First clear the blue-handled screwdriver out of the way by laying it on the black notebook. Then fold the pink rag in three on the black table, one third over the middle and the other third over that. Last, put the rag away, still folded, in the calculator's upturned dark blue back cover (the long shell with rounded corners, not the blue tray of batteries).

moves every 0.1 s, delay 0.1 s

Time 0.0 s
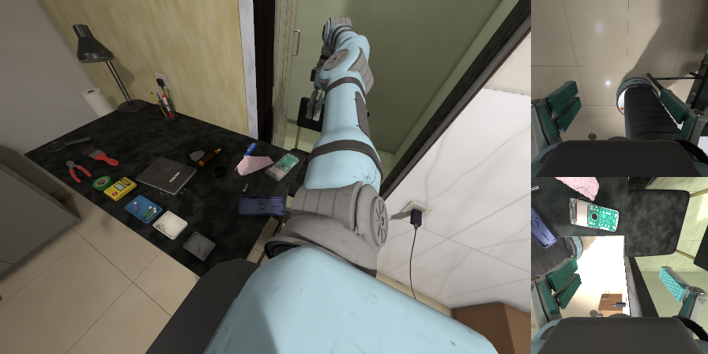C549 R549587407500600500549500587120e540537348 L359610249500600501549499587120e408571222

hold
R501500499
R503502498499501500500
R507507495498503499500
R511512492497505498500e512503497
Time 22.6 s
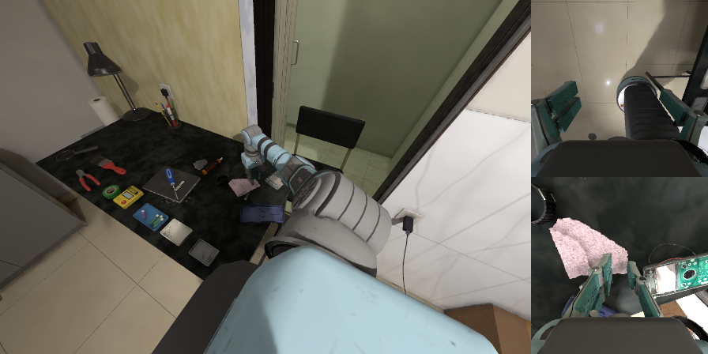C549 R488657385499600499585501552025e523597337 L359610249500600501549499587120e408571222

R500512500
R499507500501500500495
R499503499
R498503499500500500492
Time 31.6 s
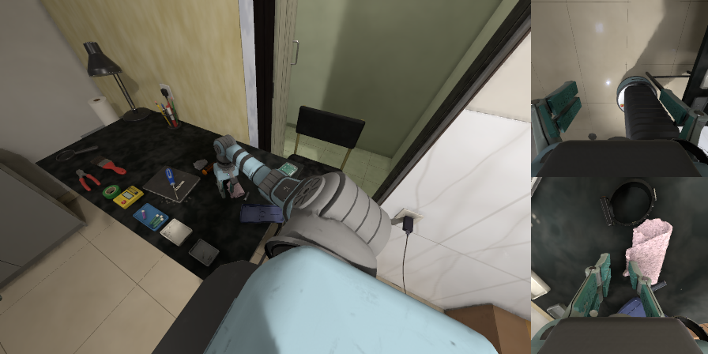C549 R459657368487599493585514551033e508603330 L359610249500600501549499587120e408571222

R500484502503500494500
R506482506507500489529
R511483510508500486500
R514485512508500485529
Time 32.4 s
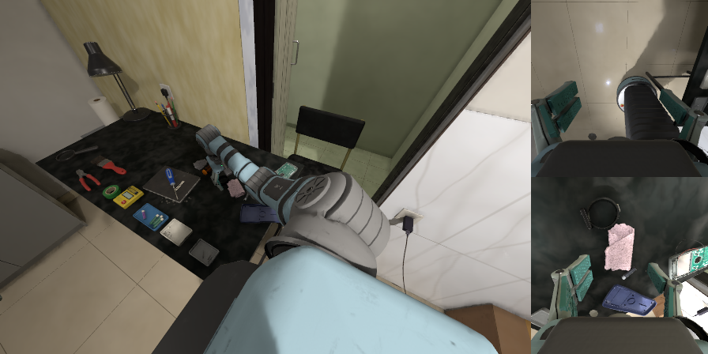C549 R464645374517598510584481550090e499600329 L359610249500600501549499587120e409571222

hold
hold
R496510497500501500470
R492520494500501500460
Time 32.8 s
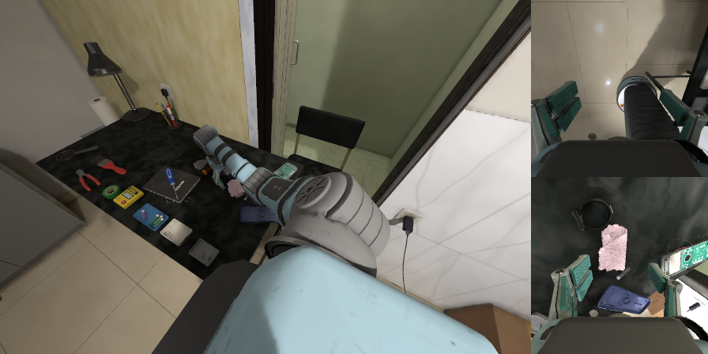C549 R465644375520597512583477550090e498600328 L359610249500600501549499587120e408571222

R491525493500501500460
R492524493500501500468
R495521496
R498517498
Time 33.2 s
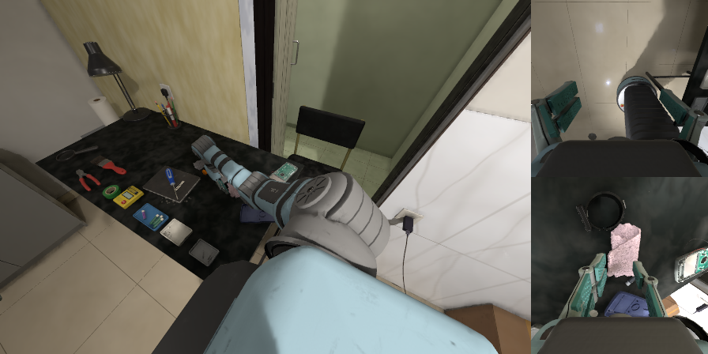C549 R462654372521597511584476548041e495601325 L359610249500600501549499587120e409571222

R500513500
R500510501501500501491
R501506501
R503503501500500501490
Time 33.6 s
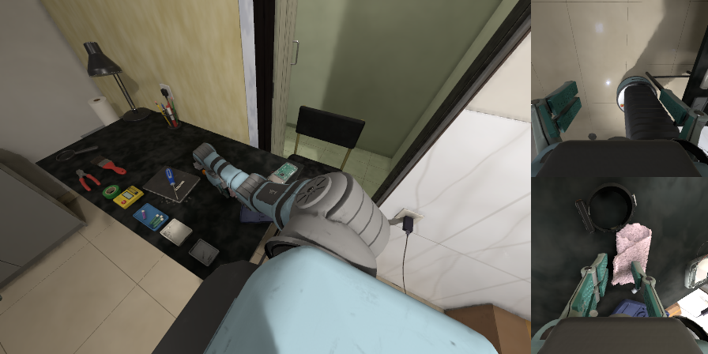C549 R461660372521597512584476548034e494602324 L359610249500600501549499587120e408571222

R503501502
R502501501500500500490
R500501500
R498502499500500500492
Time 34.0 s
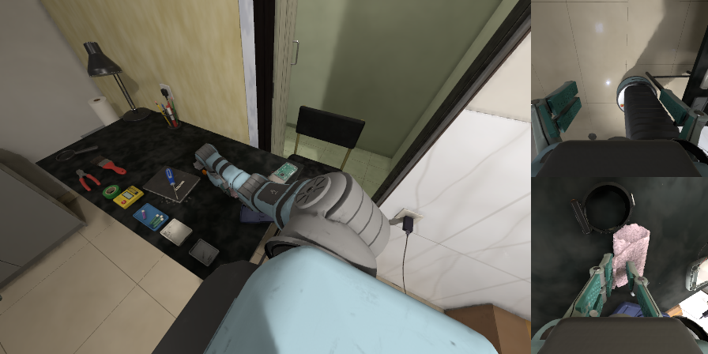C549 R462661372520597512584477548016e495602325 L359610249500600501549499587120e408571222

R498502498
R498502498
R498503499
hold
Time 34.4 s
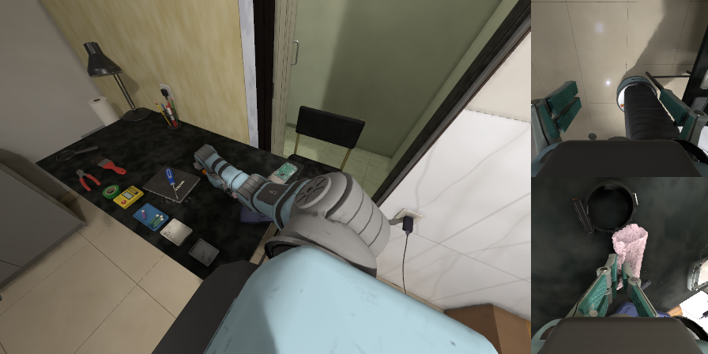C549 R462662372520597512584477548006e494602324 L359610249500600501549499587120e408571222

R499502499
hold
hold
R500501500 L500499500
R500497500e500495500 L500495500e500495500
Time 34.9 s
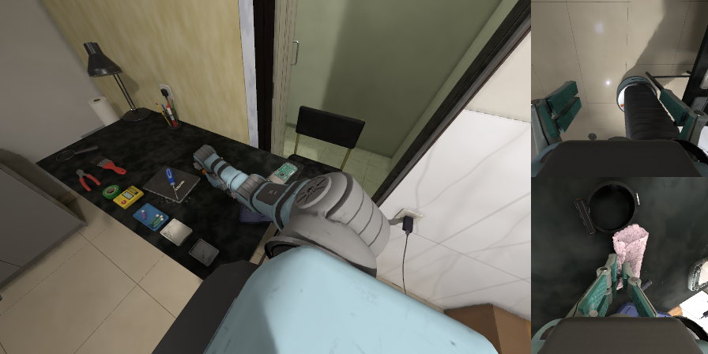C549 R461662372520597512584477548006e493602324 L359610249500600501549499587120e408571222

R500489500e500487500 L500488501e500487500
R500480500500500500495e500480500 L500479501e500479500
R500475499e501479500 L500474500e500476500
R500474499e501479500 L500475499e499477500
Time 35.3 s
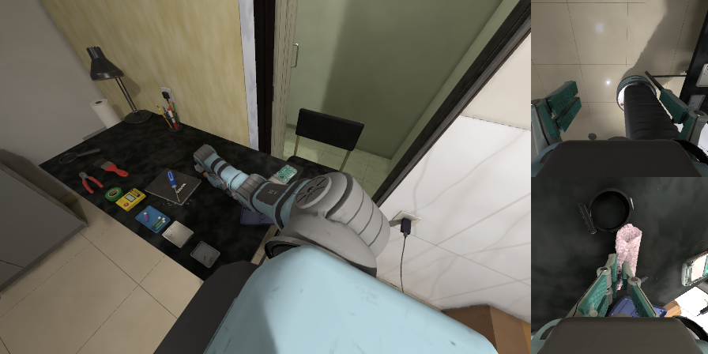C549 R461661372520597512584477548005e494603324 L359609249500600501549499587120e409572221

R501478499e501480500 L501479499e500480500
R500480500e500479500 L501480499e500480500
R500484500e499479500 L500484500e501482500
R500491500e499483499 L500491500e501487499
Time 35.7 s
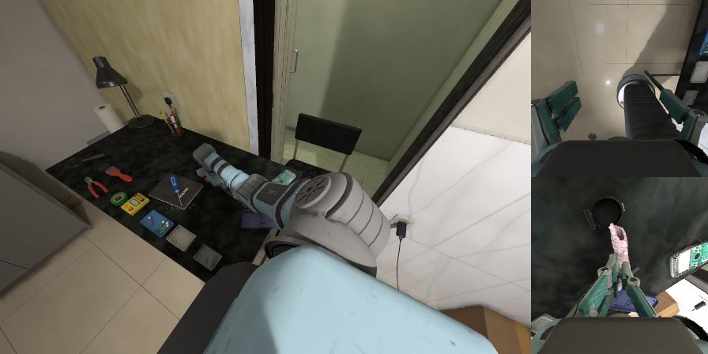C549 R461660372520597512584477548004e494603324 L359608249500600501549499587120e408571222

hold
hold
hold
hold
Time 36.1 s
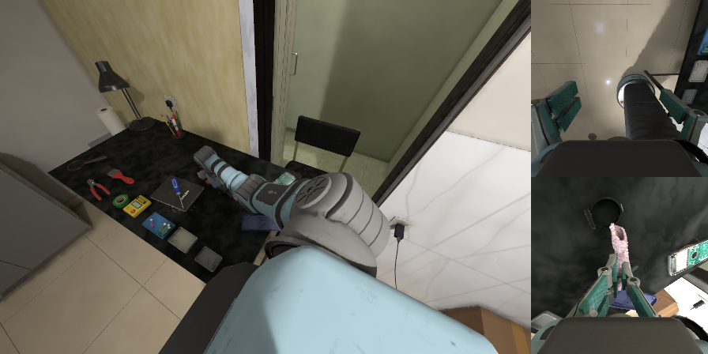C549 R461662372520597512584477548004e493602324 L359610249500600501549499587120e409571222

hold
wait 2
R509497494500493500500
R517496488500485500500
R522497485500482500500
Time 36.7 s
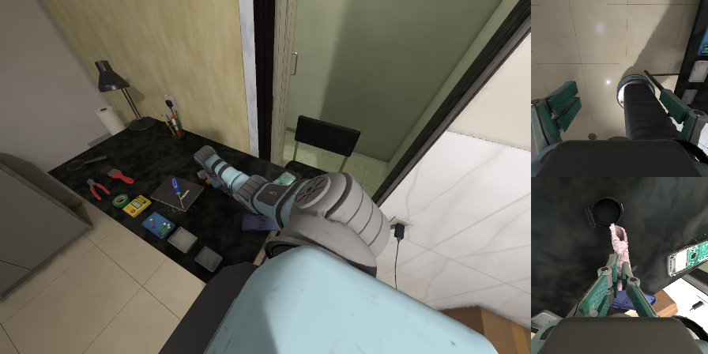C549 R463662371519597513582477552004e496604323 L359610249500600501549499587120e409571221

R523498484499483499500
R522498484499483498500
R521499484499482498500
R521499485499482499500
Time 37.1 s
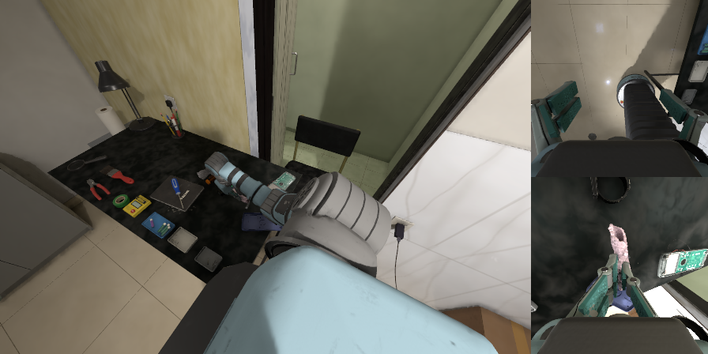C549 R471660364515597519566476571004e511612319 L359610249500600501549499587120e408571222

R521499485499482499500
R521499485499482499500
R521499485498482499500
R522500484498482499500
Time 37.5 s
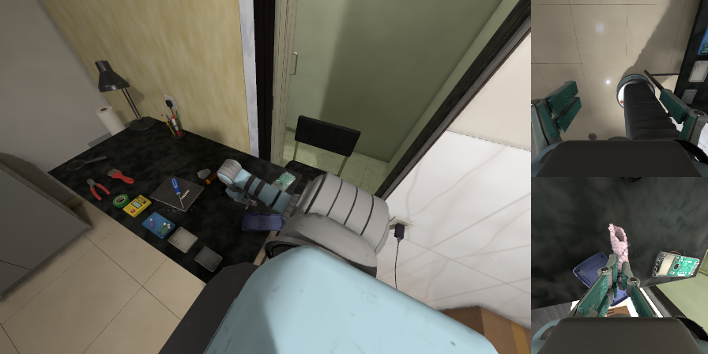C549 R481660357510597523545475586004e527615317 L359610249500600501549499587120e409571222

R521500485499482499500 L500500500
R521500485499482499500
R521501484499482499500
R522503485499482499500
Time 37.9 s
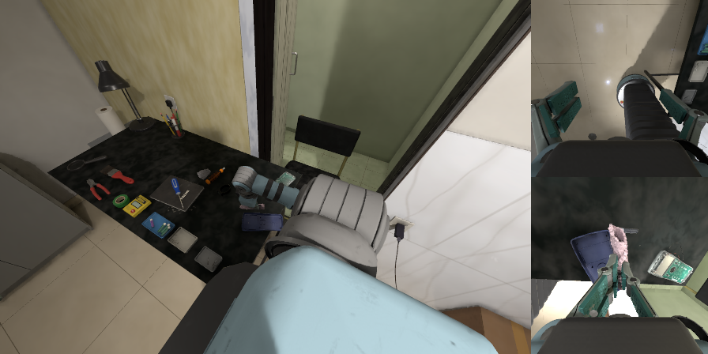C549 R490659351505597524521475595004e543612317 L359610249500600501549499587120e408571222

R521504486499483500500
R512502491499489500500
R504500496
hold
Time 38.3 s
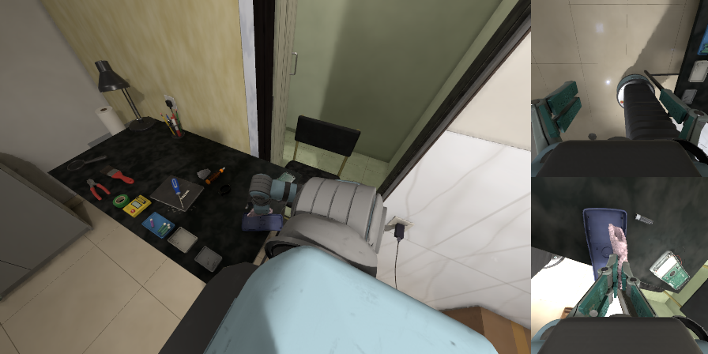C549 R498660345499597525500475597004e556605317 L359610249500600501549499587120e408571222

hold
hold
R500500500500499500500
hold
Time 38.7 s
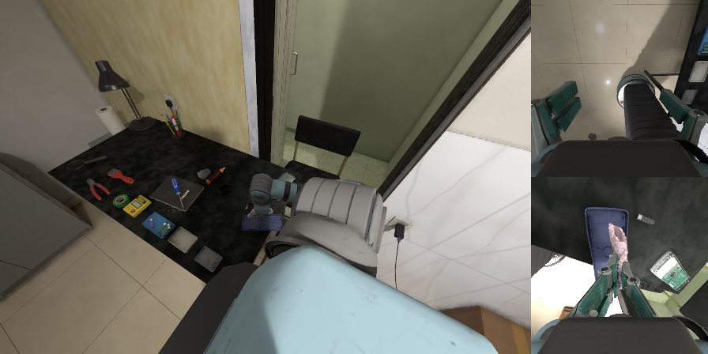C549 R498660345500597524499476597004e556605317 L359610249500600501549499587120e409571222

hold
hold
hold
R501512494500501500500
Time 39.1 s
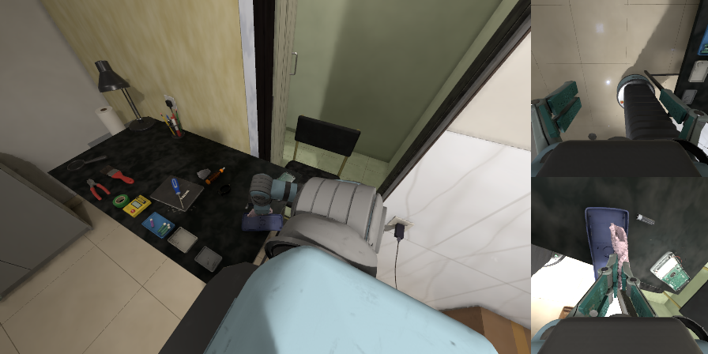C549 R498660345500597524499476597004e556605318 L359610249500600501549499587120e408571222

R501523490499502500500
R500524492496501500500
R500520495493500500500
R500516497490500500500
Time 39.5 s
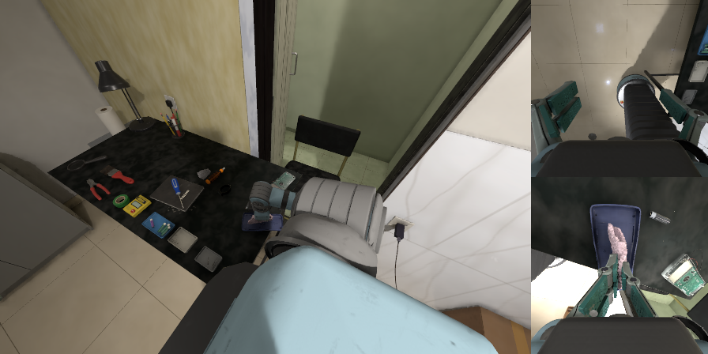C549 R498669342501598520501480598004e554610312 L359610249500600501549499587120e408571222

R500513497489500501500
R500511497488500501500
R500507497489500501514
R500502496494500500506
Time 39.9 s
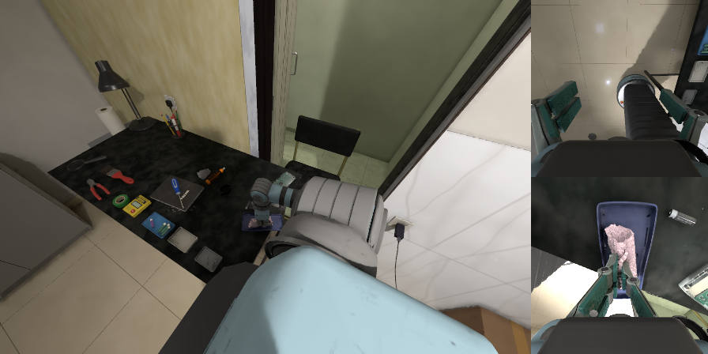C549 R498675341500600503501497600004e552610314 L359610249500600501549499587120e409571221

R500499495498500500515
R500498494
R500497493500500500514
R500491495
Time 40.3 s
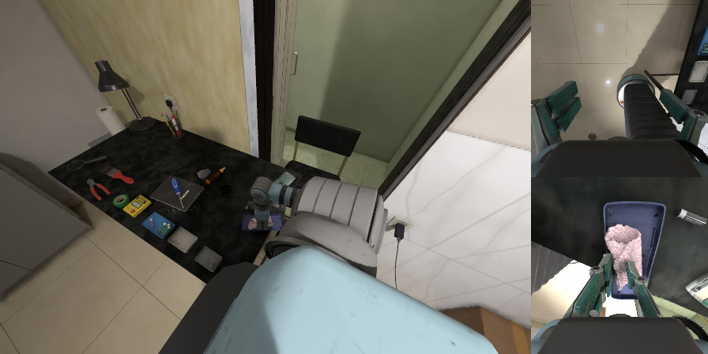C549 R498675339500600500501500600025e552609315 L359610249500600501549499587120e408571222

R500484498500500500524
R500476499
R500469500499500500540
R500464500499500500540
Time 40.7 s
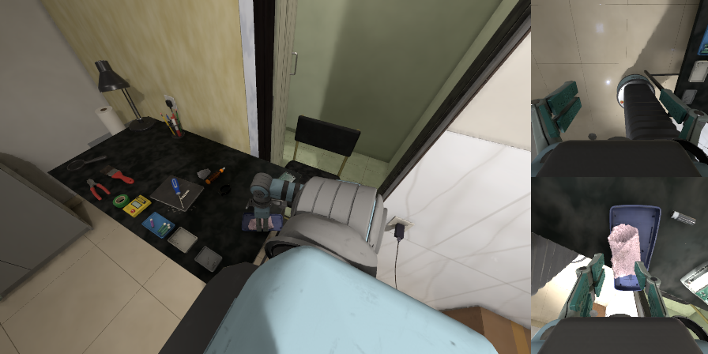C549 R498666338500600500501500600055e554606317 L359610249500600501549499587120e408571222

R500462500499500499540
R500465500499500499540
R501471500
R501483500
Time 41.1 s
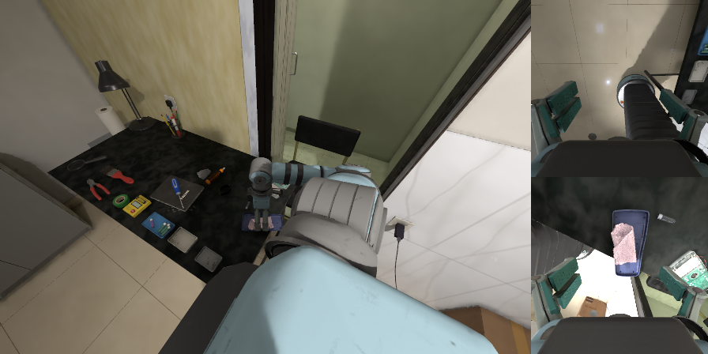C549 R498651338500600500501500600120e557594328 L359610249500600501549499587120e408571222

hold
R500499500
hold
R500502501500500500465
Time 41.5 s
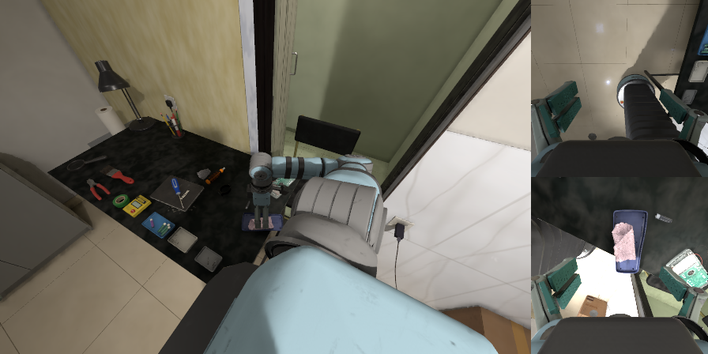C549 R498648338500600499501501600120e557589332 L359610249500600501549499587120e408571222

R496515503501500500500
R492530504
R491537504502501500500
R491538503
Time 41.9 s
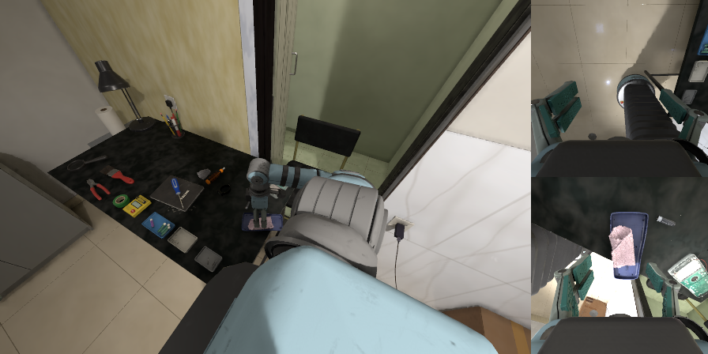C549 R496657339500600500501500600085e554598326 L359610249500600501549499587120e408571222

R491537504503500501500
R492536504503500501500
R495528502503500500500
R498518500
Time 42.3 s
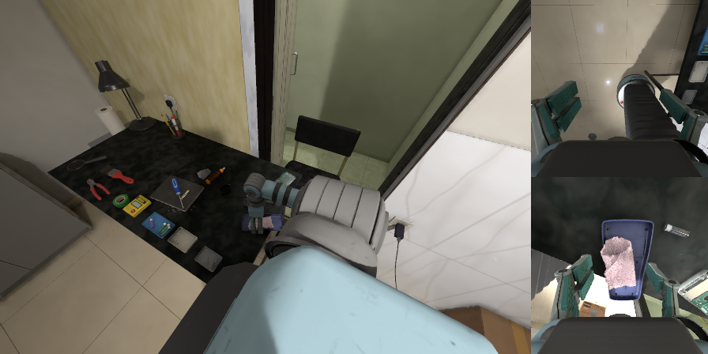C549 R493673341500600501502499600085e547611315 L359610249500600501549499587120e409571222

R500510500
R500505501
R500502505
R500501508
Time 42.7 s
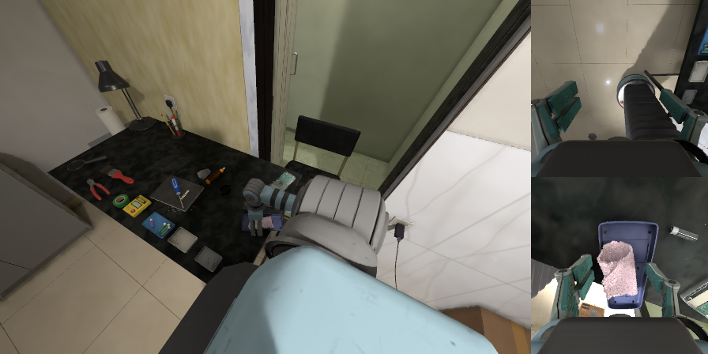C549 R492677341500600503502497600085e545614312 L359610249500600501549499587120e408571222

R500500509
R500500509
R501500508
R500500506
